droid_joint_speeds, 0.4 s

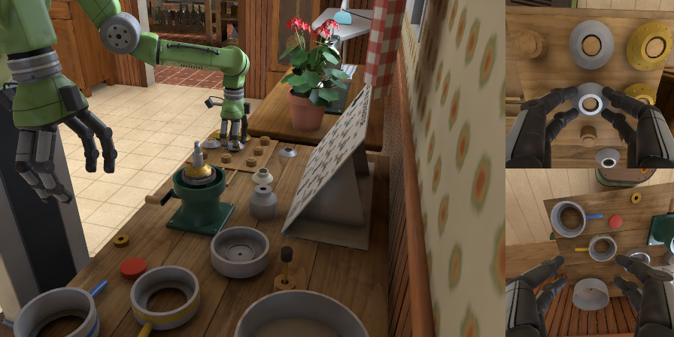R joints 12 24 -28 132 108 165 1, 476 -267 272, 18 1 -98, -6 100 0, 72, tips 18 -44 147, 18 44 147, -18 44 147, -18 -44 147. L joints 34 -6 22 64 29 -97 -85, 382 397 27, 0 0 -100, -15 99 0, 33, tips 19 24 145, 18 -25 146, -18 -24 146, -18 26 147. Torso joints 845. Base. Camera 924 -623 574, -37 79 -48, 90 43 1

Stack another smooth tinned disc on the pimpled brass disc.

[0.00, 0.00, 0.00, 0.00, 0.00, 0.00, 0.00, 0.43, 0.000, 0.000, 0.000, 0.000, 0.000, 0.000, 0.000, 0.000, 0.000, 0.000, 0.000, 0.000, -0.25, -0.34, 0.37, 0.35, 0.24, -0.51, 0.49, 0.86, 0.000, 0.000, 0.000, 0.000, 0.000, 0.000, 0.000, 0.000, 0.000, 0.000, -0.003, -0.001, 0.000, 0.000, 0.000, 0.000]
